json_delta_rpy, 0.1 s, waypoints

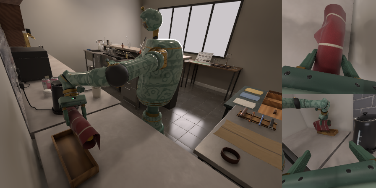R 424 -95 223, 11 97 -21, 99 -11 0, 110. L 429 476 167, -30 50 -81, 74 66 14, 65. Base. Camera 158 991 557, -4 -91 -41, -100 2 6

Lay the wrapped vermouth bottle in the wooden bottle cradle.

{"right": {"position": {"x": 0.4, "y": -0.6, "z": -0.5}, "rotation": {"roll": -0.6, "pitch": 0.2, "yaw": 0.2}}, "left": {"position": {"x": 21.2, "y": 14.5, "z": 12.0}, "rotation": {"roll": -0.3, "pitch": 0.8, "yaw": -0.3}, "grip": 0.50}}
